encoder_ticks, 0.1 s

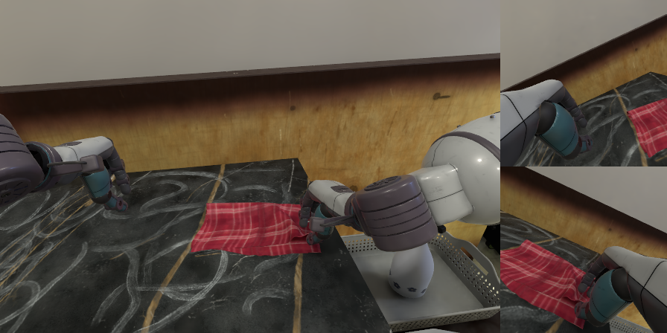R joints 123 35 -108 134 -159 86 -65, 630 22 787, 28 17 -95, 96 -5 27, 19, tips 21 38 153, 30 78 155, 6 78 154. L joints 55 97 -26 132 50 -37 65, 646 383 906, 28 -18 -94, -96 -1 -28, 7, tips 21 -39 153, 23 -78 155, 9 -54 93. Torso joints 289. Camera 159 195 1228, 86 -9 -50, -12 -99 -3
3452,2445,815,3575,239,3024,1312,19,21,38,153,30,78,155,6,78,154,2678,3157,1750,3548,2620,1625,2784,7,21,-39,153,23,-78,155,9,-54,93,289

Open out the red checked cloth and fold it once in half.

3456,2453,817,3582,243,3023,1309,18,21,38,153,30,77,155,6,78,154,2678,3157,1750,3548,2620,1625,2785,7,21,-39,153,23,-78,155,9,-54,93,289
